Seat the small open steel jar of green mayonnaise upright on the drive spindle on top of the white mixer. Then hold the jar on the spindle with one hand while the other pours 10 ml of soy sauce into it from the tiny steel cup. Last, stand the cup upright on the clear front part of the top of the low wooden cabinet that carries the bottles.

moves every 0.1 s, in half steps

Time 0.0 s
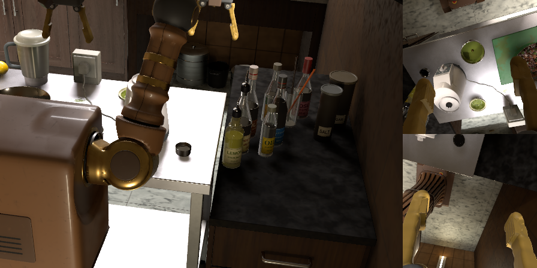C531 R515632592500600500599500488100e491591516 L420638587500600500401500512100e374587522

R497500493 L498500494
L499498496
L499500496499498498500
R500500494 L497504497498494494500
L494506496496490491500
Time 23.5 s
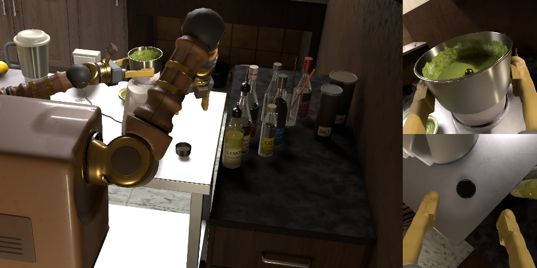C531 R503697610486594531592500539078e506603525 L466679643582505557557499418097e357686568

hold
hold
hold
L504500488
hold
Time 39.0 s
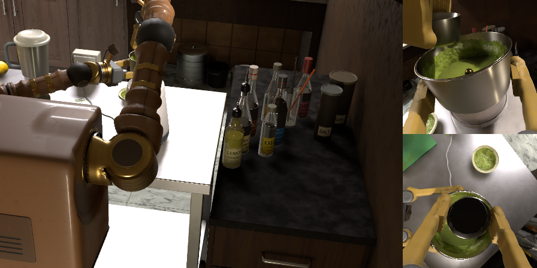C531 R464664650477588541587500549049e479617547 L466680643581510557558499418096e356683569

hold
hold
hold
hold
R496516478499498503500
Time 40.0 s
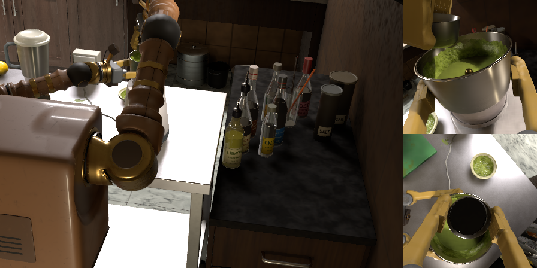C531 R464664650473584547587500549049e482614544 L466680643581510557558499418096e356683569

R499498492519500510500
R499498492519500510500
R500496494516500509500
R500494494516500507500
R500496494514500507500
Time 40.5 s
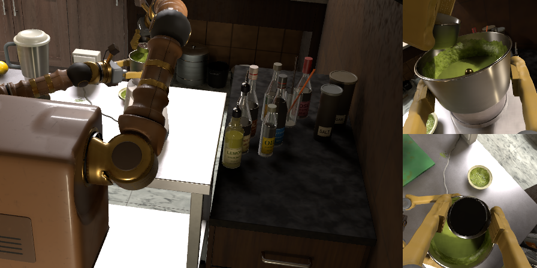C531 R464664650468576556587500549049e488609540 L466680643581510557558499418096e356683569

R499496492513500506500
R499496492511500506500
R499496492511500506500
R500496494509500507500
R500496496509500505500
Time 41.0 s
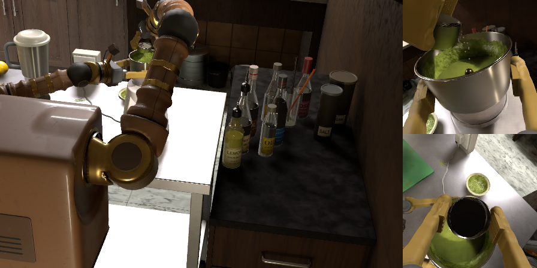C531 R464663650465570562587500549049e492608537 L466680643581510557558499418096e356683569

R500496496509500505500
R500498494510500504500
R500496494510502504500
R499496492509502505500
R500496494508500503500
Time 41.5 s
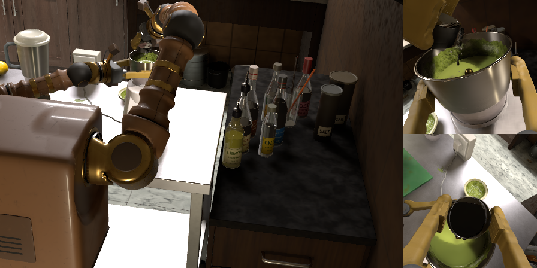C531 R464663650463565566587500549049e495608536 L466680643581510557558499418096e356683569

R500498494506500504500
R500498494506500504500
R499498492505500502500
hold
R500496494
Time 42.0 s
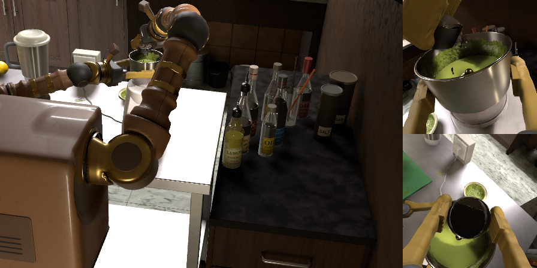C531 R464663650461562569587500549049e498608535 L466680643581510557558499418096e356683569

hold
hold
hold
hold
hold
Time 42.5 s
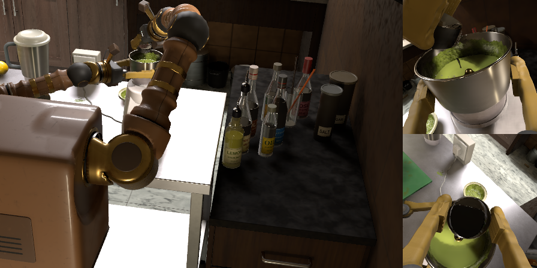C531 R464663650461562569587500549049e498608535 L466680643581510557558499418096e356683569

hold
hold
hold
hold
hold
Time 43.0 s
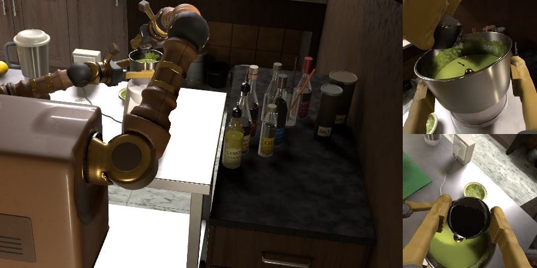C531 R464663650461562569587500549049e498608535 L466680643581510557558499418096e356683569

hold
hold
hold
hold
hold
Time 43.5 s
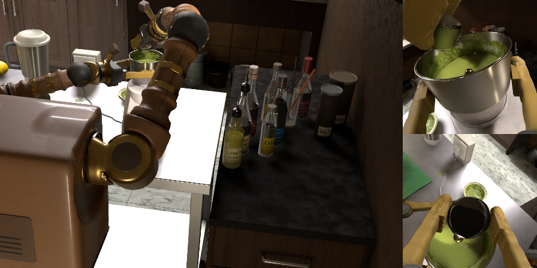C531 R464663650461562569587500549049e498608535 L466680643581510557558499418096e356683569

hold
hold
hold
hold
hold
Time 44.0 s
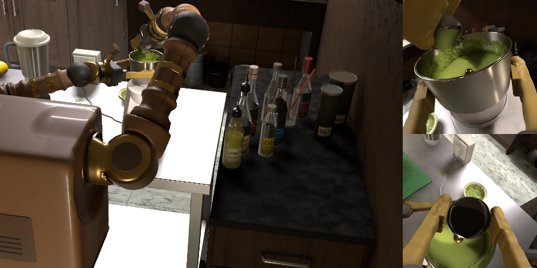C531 R464663650461562569587500549049e498608535 L466680643581510557558499418096e356683569

hold
hold
hold
hold
hold
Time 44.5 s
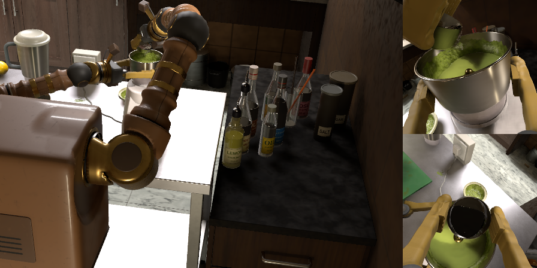C531 R464663650461562569587500549049e498608535 L466680643581510557558499418096e356683569

hold
hold
hold
hold
hold
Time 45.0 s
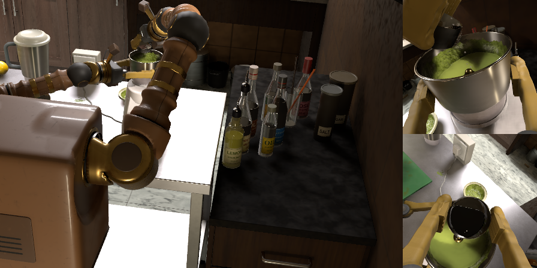C531 R464663650461562569587500549049e498608535 L466680643581510557558499418096e356683569

hold
hold
hold
hold
hold
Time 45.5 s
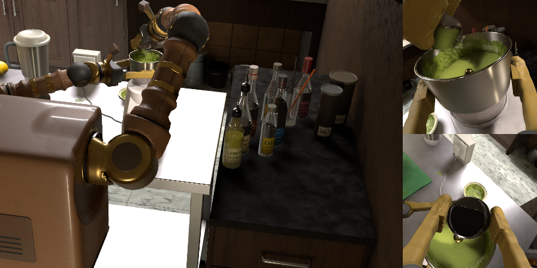C531 R464663650461562569587500549049e498608535 L466680643581510557558499418096e356683569

hold
hold
hold
hold
hold
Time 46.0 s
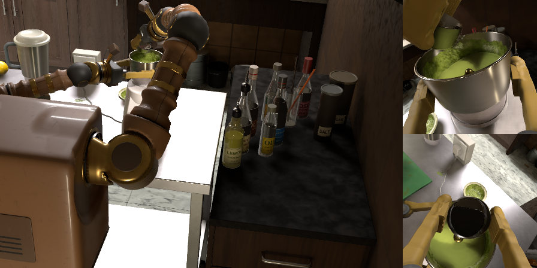C531 R464663650461562569587500549049e498608535 L466680643581510557558499418096e356683569

R498496494503500501500
R498496494505500502500
R500494494508500503500
R500494494509500505500
R500494496509500505500
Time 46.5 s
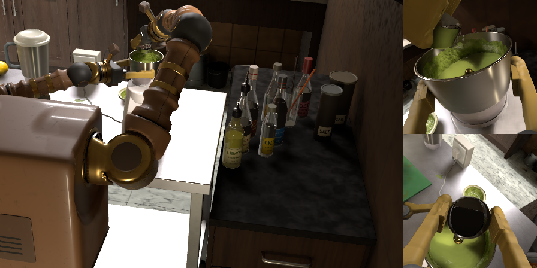C531 R464663650460558571587500549049e500609535 L466680643581510557558499418096e356683569

R500494496
R500496494506500504500
R500496494506500504500
R501496493505500502500
R500496494
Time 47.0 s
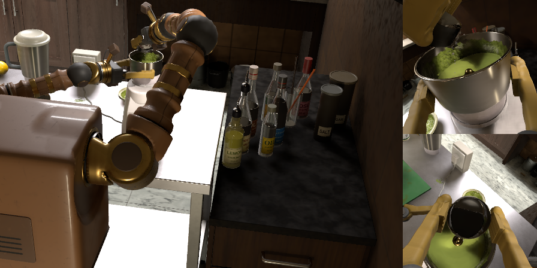C531 R464662650459555573587500549049e503610534 L466680643581510557558499418096e356683569

hold
hold
hold
hold
hold
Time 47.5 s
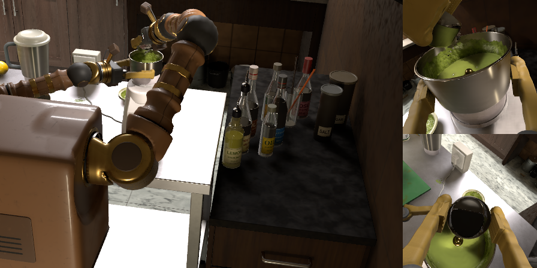C531 R464662650459554573587500549049e503610534 L466680643581510557558499418096e356683569

hold
hold
hold
hold
hold
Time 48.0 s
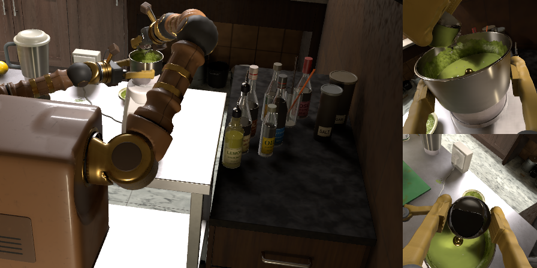C531 R464662650459554573587500549049e503610534 L466680643581510557558499418096e356683569

hold
hold
hold
hold
hold
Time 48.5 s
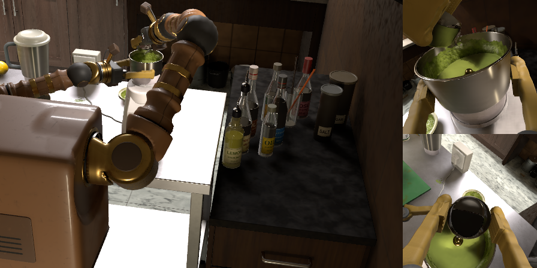C531 R464662650459554573587500549049e503610534 L466680643581510557558499418096e356683569

hold
R500498494497500499500
R500500494495500498500
R498502494489500494500
R498504494486500491500
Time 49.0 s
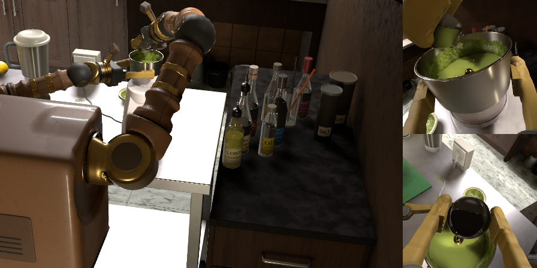C531 R464663650459558571587500549049e502609534 L466680643581510557558499418096e356683569

R499502496480500488500
R500502494477500486500
R500502494474502484500
R500502494474502484500
R500502494473502485500
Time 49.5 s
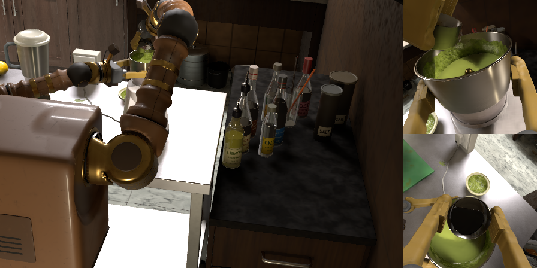C531 R464664650466572560587500549049e492608537 L466680643581510557558499418096e356683569

R499502492473500485500
R498502490473500485500
R499510486473500485500
R497512482475500486500
R496514480478498487500
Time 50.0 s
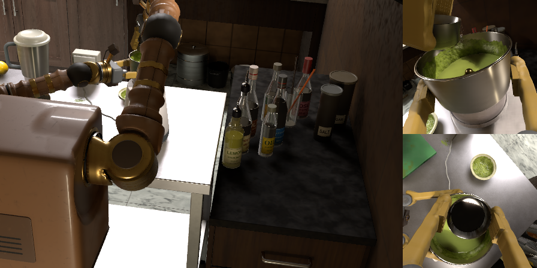C531 R464664650474585546587501549049e483613544 L466680643581510557558499418096e356683569

R495512476481498490500
R497514475484498493500
R496516474
hold
hold
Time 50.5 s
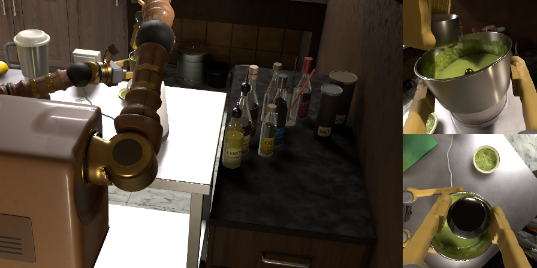C531 R464664650476589540587501549049e479619548 L466680643581510557558499418096e356683569

R497512475497500499500
R497512475
hold
hold
hold
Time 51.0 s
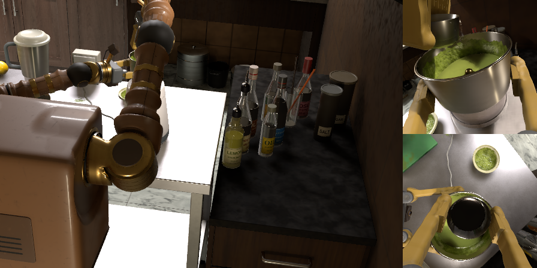C531 R464664650477589540587501549049e479619548 L466680643581510557558499418096e356683569

hold
hold
hold
hold
hold
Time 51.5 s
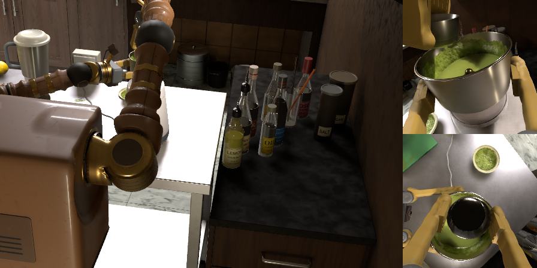C531 R464664650477589540587501549049e479619548 L466680643581510557558499418096e356683569

R499514475
R500514472
R501512471497500499500
R503510469495502498500
R506512467
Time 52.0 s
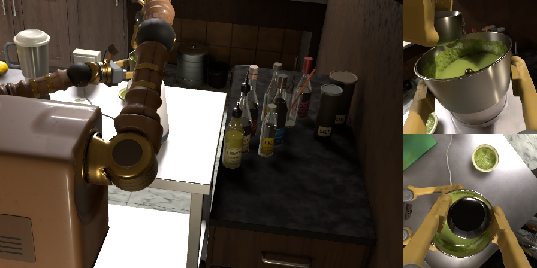C531 R464664649477589540587500549049e479617547 L466680643581510557558499418096e356683569

R509512464493502499500
R515510462493504499500
R518506458492504497500
R522506457492504497500
R523506456490506496500
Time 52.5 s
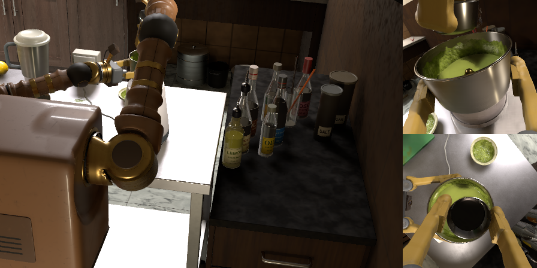C531 R468662646480590539589500546049e481614544 L466680643581510557558499418096e356683569

R529504454490506496500
R535504452490508496500
R542502449490508496500
R546502447490510496500
R552502447487510494500
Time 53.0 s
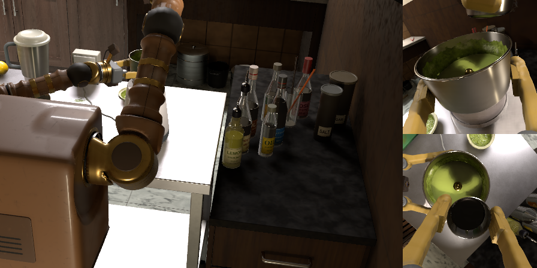C531 R476662639485593535591500540049e484608539 L466680643581510557558499418096e356683569

R556502447487510494500 L501506487498502501514
R566504445485512495500
R575504444487512494500 L501502487
R584504445487514494500 L503500486
R588506445490514496500 L502500484
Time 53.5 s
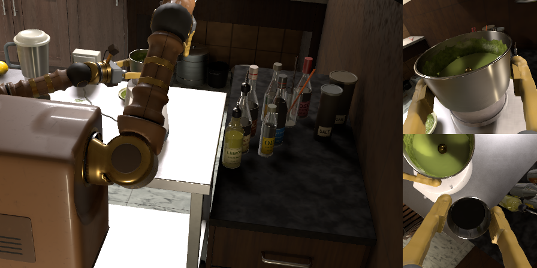C531 R491662630490596527594500533049e489604534 L466681643582510557557499418100e356683569

R590512445492514497500
R590518445495514498500
R591524447497514499500
R592530450499514498500
R591534453500514500500 L501502487
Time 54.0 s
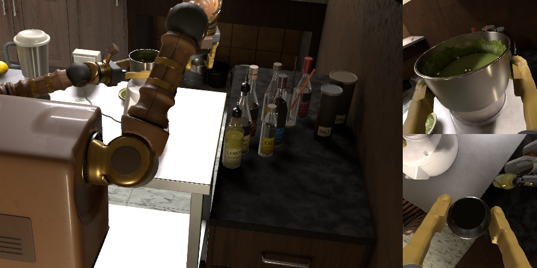C531 R509667620494597525597500523049e497601528 L466680643582510557557499418100e356683569

R590538455500514500500 L499502487
R588542456500514500500 L496502484
R586544457499514498500 L493502483
R588548461499514498500 L490502480
R588554462499514498500 L487502477
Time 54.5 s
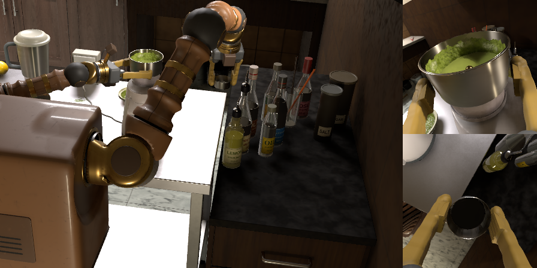C531 R525675614496597525599500515049e507602524 L464680642582510557557499418100e354683569

R587560463500514500500 L483502474
R585566464500514500500 L478502472
R583570465502514499500 L473500470
R583574465501514497500 L470498469500500500500e481506497
R581578465501514497500 L468498468e479508496
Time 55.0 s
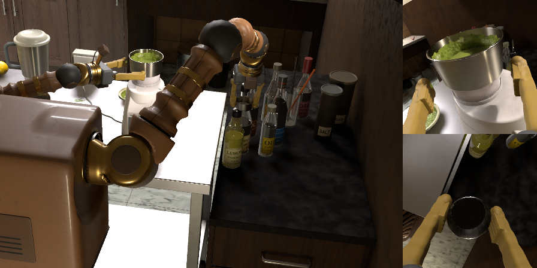C531 R544690607498597526600500505049e516608523 L458680638581510557558499418100e348686568

R580580464499514498500 L467498466
R578582464500514500500 L463496467
R575584466500514500500 L463494467
R570590465502514499500 L463494467
R566594467501514497500 L465496467
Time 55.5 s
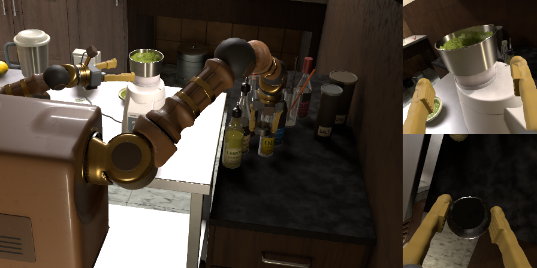C531 R558706602500597525600501496049e525618524 L452679634581510557558499418100e340689566

R564596470501514497500 L466496468
R561598474499514498500 L467494472
R554598478499514498500 L473494474
R549598483502514499500 L478496477
R540592482502512499500 L482496481
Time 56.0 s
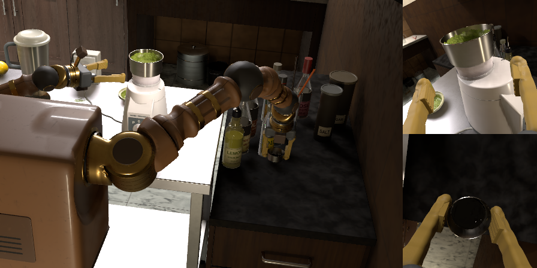C531 R571728598503597525599500486049e531633527 L445678629581510557558499418100e333690564

R531586481502512499500 L488496486
R526578483501512497500 L491496488
R521574487501510497500 L496498489
R517570489499510498500
R513566488500510500500
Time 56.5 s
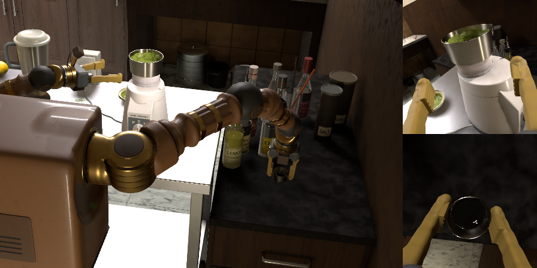C531 R576743597505597525598500479049e533647530 L443678628581511557558499418100e331690563

R508560488500508500500
R504554490502508499500
R501546491502506499500
R498540490502506499500
R496530491
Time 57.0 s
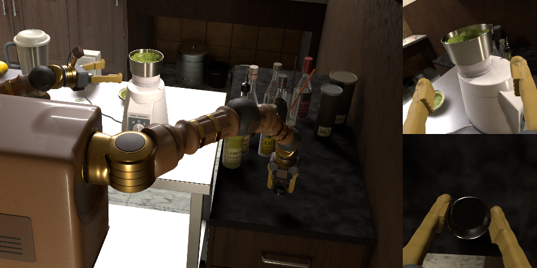C531 R578756596506597525597500474049e533659532 L443678628581511557557499418100e331690563

R496524489499504498500
R496518489499504498500
R496514489
R496508489
R496504489502502499500
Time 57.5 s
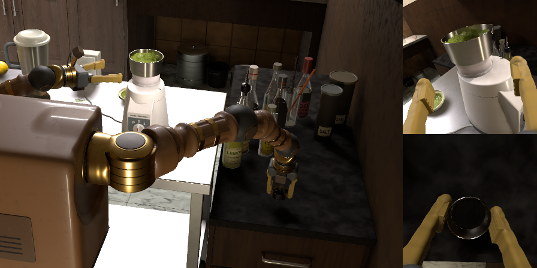C531 R578761596507597524596500472049e532663532 L443678628581511557557499418100e331690563

R494498491
hold
hold
hold
hold
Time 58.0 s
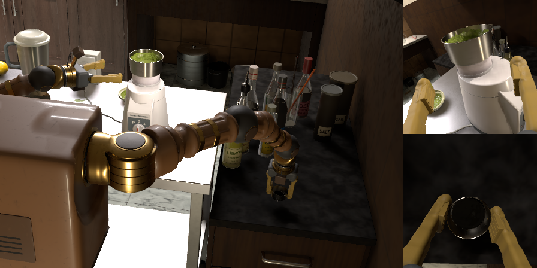C531 R578761596507597525596500471049e532664532 L443678628581510557557499418100e331690563

hold
L501502493
R494492491
hold
hold
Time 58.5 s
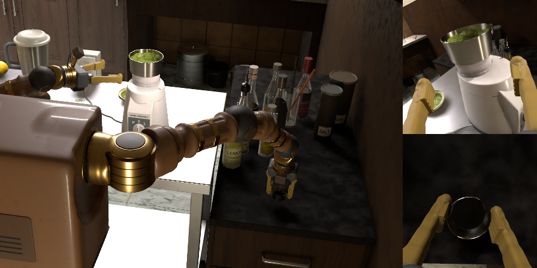C531 R578761596507597525596500471049e532664532 L443678628581511557557499418100e331690563

hold
R496496489
R496500489
R496504489
R495508487
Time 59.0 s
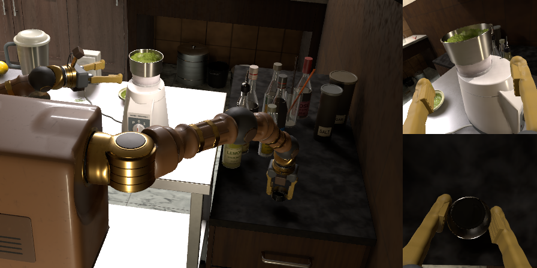C531 R578762596507597525596500472049e532665532 L443678628581510557557499418100e331690563

R496510489
R496512489500500500500 L501498493
R493512488
R491510488
R490508487500500500500 L501500493
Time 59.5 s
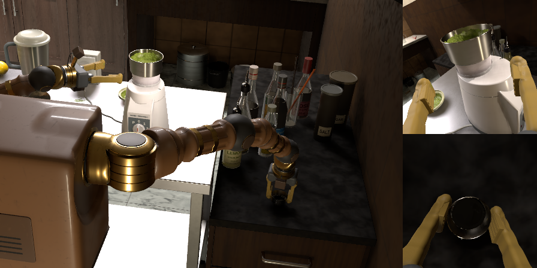C531 R579766597507597525596501472049e531670532 L443678627581511557557499418100e331690563

R490506487
R490502487
R490500485
R490496485
R490496485
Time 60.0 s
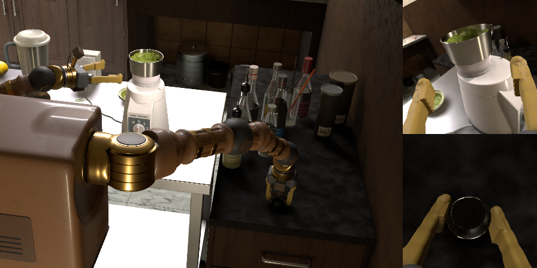C531 R578768597507597525596501472049e530673533 L443678627581510557557499418100e331691563

hold
hold
hold
R490494485500500500515
R490492485500500500523
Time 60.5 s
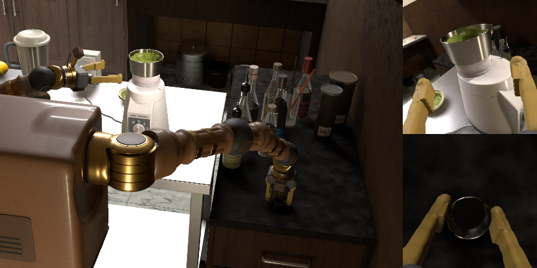C531 R578768596506597525596501472056e530674533 L443678627581510557557499418100e331691563

hold
hold
hold
R492490486499500498504
hold
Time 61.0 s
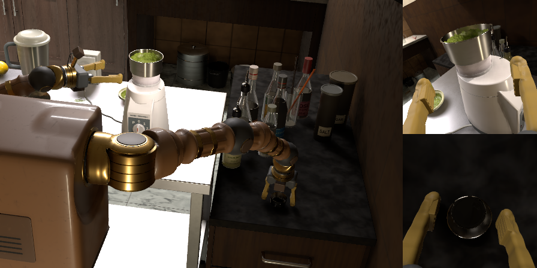C531 R578768596507597524596501472076e531673532 L443678627581510557557499418100e331691563

hold
R492488486
R492484486
R494474485
R493464483
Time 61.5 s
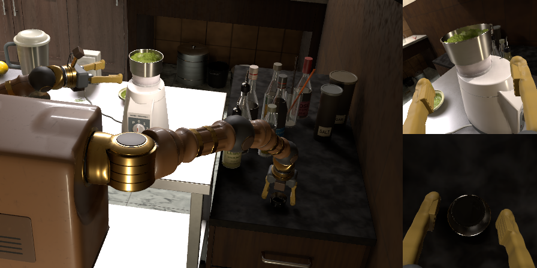C531 R578767596507597524596500472076e531671533 L443678627581510557557499418100e331691563

R493452481
R491442478
R492432475502502499500
R494426474
R496426474
